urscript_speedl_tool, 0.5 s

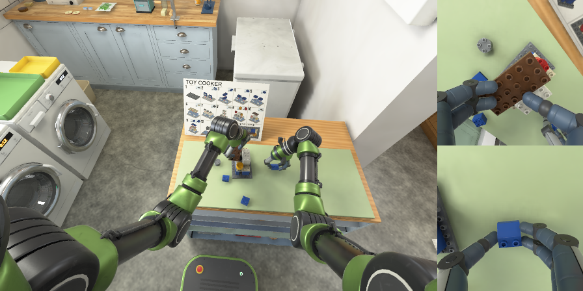R 267 831 445, 0 100 0, 100 0 0, 28, tips 0 -24 145, 12 21 147, -12 21 147. L 76 755 477, 0 100 0, 80 0 60, 32, tips 0 24 129, 12 -24 131, -12 -24 131. Base. Camera 884, 0 83 56, 100 0 0

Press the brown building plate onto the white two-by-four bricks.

speedl(in_tool([0.000, 0.001, 0.000, 0.00, 0.00, 0.00]), a=5) # right
rq_move(229) # right
set_thumb([0.000, 0.000, 0.000]) # right
set_index([0.000, 0.000, 0.000]) # right
set_middle([0.000, 0.000, 0.000]) # right
speedl(in_tool([-0.045, 0.042, 0.012, -0.01, 0.00, -0.17]), a=5) # left
rq_move(221) # left
set_thumb([0.000, 0.000, 0.000]) # left
set_index([0.000, 0.000, 0.000]) # left
set_middle([0.000, 0.000, 0.000]) # left
set_base([0.000, 0.000, 0.000])
